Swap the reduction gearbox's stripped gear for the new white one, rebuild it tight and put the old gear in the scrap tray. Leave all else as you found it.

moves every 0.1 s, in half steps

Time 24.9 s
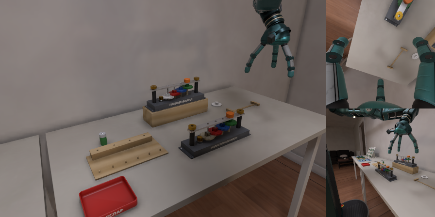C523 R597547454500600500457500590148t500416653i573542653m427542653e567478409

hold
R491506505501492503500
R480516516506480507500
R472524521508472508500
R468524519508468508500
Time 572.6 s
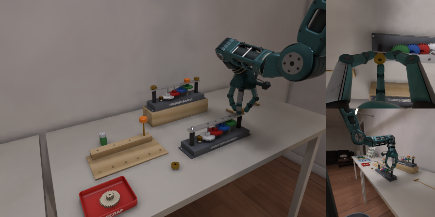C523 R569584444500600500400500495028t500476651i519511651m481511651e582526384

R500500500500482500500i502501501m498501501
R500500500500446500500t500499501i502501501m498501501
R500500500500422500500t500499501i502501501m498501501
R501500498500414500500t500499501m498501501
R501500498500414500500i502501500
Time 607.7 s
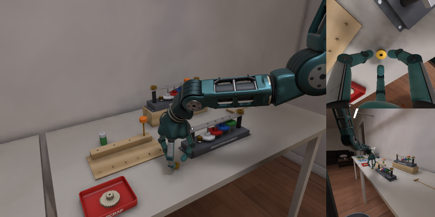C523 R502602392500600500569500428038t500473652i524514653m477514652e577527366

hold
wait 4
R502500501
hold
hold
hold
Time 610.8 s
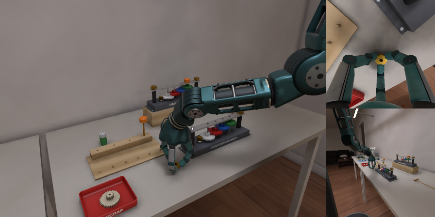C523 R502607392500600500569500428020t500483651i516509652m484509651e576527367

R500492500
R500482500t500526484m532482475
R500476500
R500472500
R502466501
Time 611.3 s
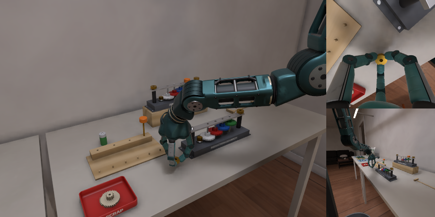C523 R502601392500600500569500428020t500483651i516509652m484509651e577527366

R503460503m533482475
R504456506
R505452509
R508448512
R512446518
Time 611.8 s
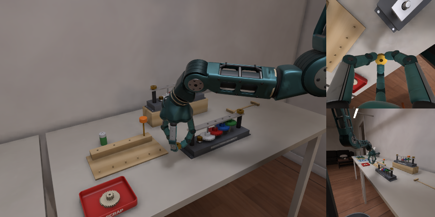C523 R504588395500600500569500428020t500483651i516509652m484509651e580528366

R518446525m533482475
R523450532m533483475
R529462539m533483475
R531476544m533483475
R531488546m533483475
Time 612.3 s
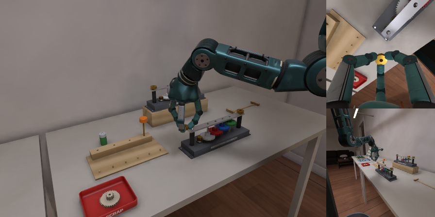C523 R511578405500600500569500428020t500483651i516509652m484509651e584528367

R530498543i464479469m533483475
R527502538m533483475
R523502532m533483475
R518504525m533483475
R514508519m533483475
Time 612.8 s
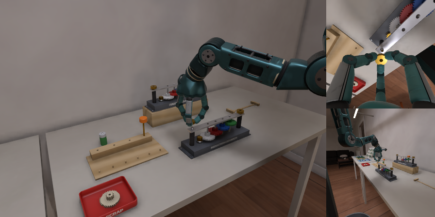C523 R517579413500600500569500428019t500483651i516509652m484509651e586529367

R510512513m533483475
R506510507m533483475
R503506503m533483475
Rm534483475
Rm534484475
Rm534484475
Rt501526484m533484475
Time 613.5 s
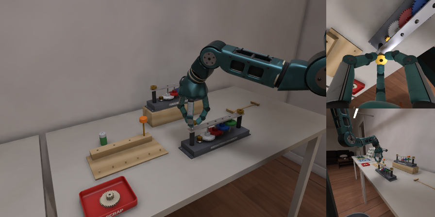C523 R518581415500600500569500428019t500483651i516509652m484509651e586529367

R499504502t501526484m533484475
R499508502t501526484m534484475
R499508502t501526484m534484475
R499508502t501526484i463479468m534484475
R500506500t501526484m534484475
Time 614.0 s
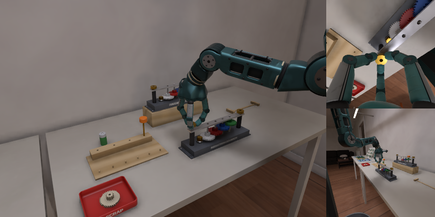C523 R518583415500600500569500428019t500483651i516509652m484509651e586529367

R500504500t501526484i464479469m534484475
R500504500t501526484m534484475
R500504500t501526484m534485475
Rt501526484i463479468m534484475
Rt501526484m534485475
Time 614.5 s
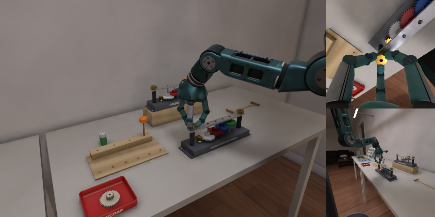C523 R518583415500600500569500428019t500483651i516509652m484509651e586529367

Rt501526484i464479469m534485475
Rt501526484m534485475
R499498502500504500500t501526484m534484475
R499498502500524500500t501526484m534485475
R501498503500544500500t501526484m534485474
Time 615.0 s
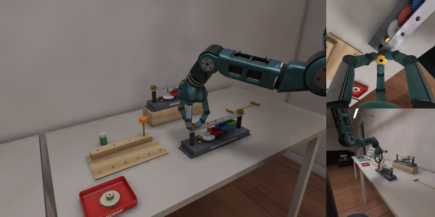C523 R518584415500600500563500423020t500483651i516509652m484509651e586529367

R501500503500554500500t501526484i463479468m534485475
R501500503500556500500t501526484m534485475
R502500501500556500500t501526484m534485475
R502500501500556500500t501526484m534485475
R502500501500556500500t501526484m534485475
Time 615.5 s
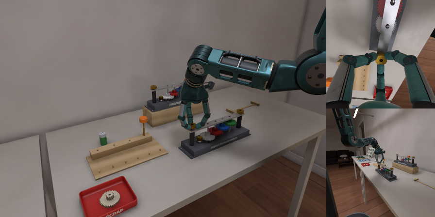C523 R518584415500600500512500401019t500483651i516509652m484509651e581528369

R500500500501556498500t501526484m534485475
R500500500501556498500t501526484m534485475
R502500501500556500500t501526484m534485475
R502500501500558500500t501526484m534485475
R500500500500558500500t501526484m534485475
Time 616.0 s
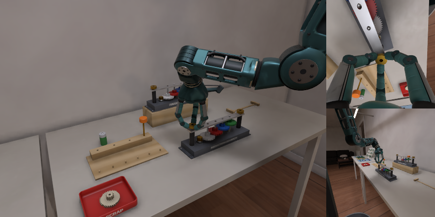C523 R518584415500600500459500409019t500483651i516509652m484509651e573526372

R501500498500556500500t501526484m534485475
R501500498500554500500t501526484m534485475
R501500498500556500500t501526484m534485475
R500500500500552500500t501526484m534485475
R500500500498532499500t501526484m534485475
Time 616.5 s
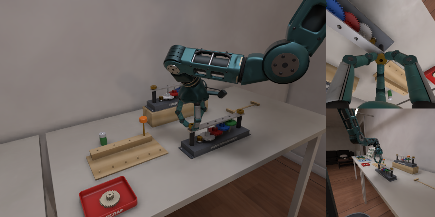C523 R519584415500600500421500439019t500483651i516509652m484509651e565523376

Rt501526484m534485475
Rt501526484m534485475
Rt501526485m534486476
Rt501520489i470483478m527488483
Rt500507497i489493495m510496496
Rt500499500i500500501m500500501
Rt500499500i501500500m499500500
Rt500499499i501501499m499501499
